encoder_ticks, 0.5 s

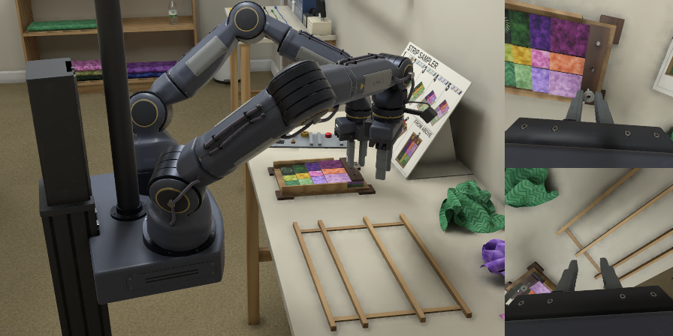R joints 27 38 52 84 -48 83 -106, 510 -214 1016, 0 0 -100, -66 -75 0, 37. L joints -18 55 6 68 -26 67 -61, 564 23 922, 1 0 -100, 100 -10 1, 18. Torso joints 506. Base. Camera -131 -1337 1629, 26 86 -43, 95 -30 -1
2351,2478,2645,3006,1499,2993,842,37,1841,2676,2119,2824,1751,2806,1353,18,506,0,0,2048

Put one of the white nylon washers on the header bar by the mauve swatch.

2351,2478,2645,3006,1499,2993,842,37,1845,2690,2115,2835,1747,2781,1357,14,506,0,0,2048
